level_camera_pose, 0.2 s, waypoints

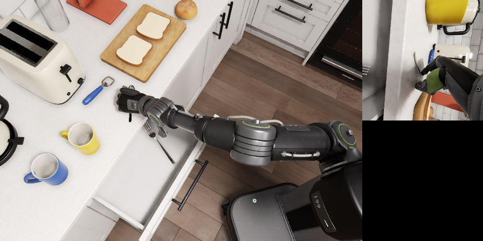R -159 952 490, -6 71 70, -100 -3 -5, 15, tips 15 29 114, 18 71 113, 6 50 71, -12 46 64, -26 44 58. Camera 1108, 2 92 40, 100 -2 0
R460738373494571570400497495015t500500500i500500500m500500500r500500500l500500500

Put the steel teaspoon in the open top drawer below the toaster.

R460739373494571570400497495015t501500500i500501500l500500499
